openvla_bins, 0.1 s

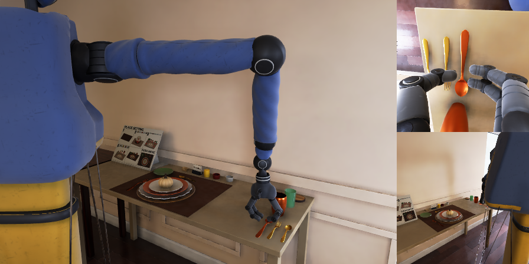R 292 388 1233, 7 98 16, -82 -4 57, 22, tips 0 -23 159, 15 22 160, -15 21 160. Base. Camera 676, 0 -98 -21

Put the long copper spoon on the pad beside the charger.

128 134 129 128 128 128 38 128 128 128 128 128 128 128 128 128 128 128 128
